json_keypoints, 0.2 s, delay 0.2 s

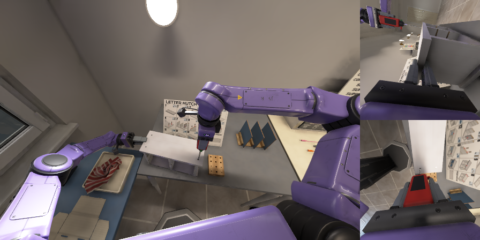R 368 -147 347, -1 0 -100, 95 -31 0, 46. L 531 119 164, -24 -97 0, 0 0 -100, 16. Base. Head -10 48. Camera 127 -14 761, 66 -12 -74, -17 -98 0
{"right": {"points": [368.7, -147.1, 467.1, 336.6, -137.2, 347.3, 399.4, -157.8, 347.0]}, "left": {"points": [559.6, 235.6, 163.5, 530.8, 119.1, 146.1, 530.8, 119.2, 181.8]}, "base": [0.0, 0.0, 0.000], "head": [-0.176, 0.839]}

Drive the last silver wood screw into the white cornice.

{"right": {"points": [369.7, -147.2, 465.0, 342.4, -139.0, 345.2, 395.6, -156.4, 344.9]}, "left": {"points": [559.7, 235.6, 162.5, 530.9, 119.1, 152.9, 530.9, 119.2, 172.8]}}
